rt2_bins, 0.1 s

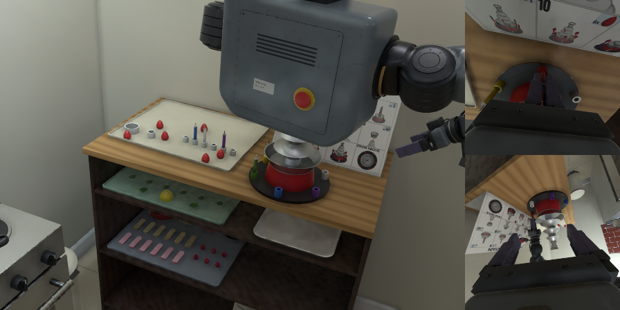R 376 -182 269, 7 76 -64, -100 9 0, 94. L 500 196 77, -1 0 -100, 20 -98 0, 11. Base. Camera -896 -429 861, 73 48 -49, 58 -81 7

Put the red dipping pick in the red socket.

0 128 128 128 128 128 128 0 128 128 128 128 128 128 255 128 128 128
